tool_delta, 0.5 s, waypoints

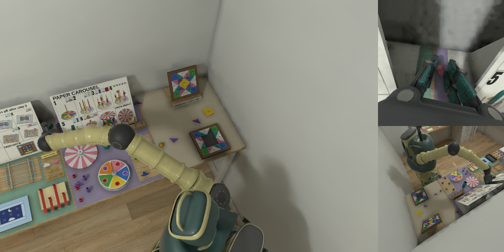R -616 1595 901, -16 65 75, 98 0 21, 25. Base. Camera 2452, 8 85 51, 100 -10 0

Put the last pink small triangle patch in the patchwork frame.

R504499532500500500500 B500500500
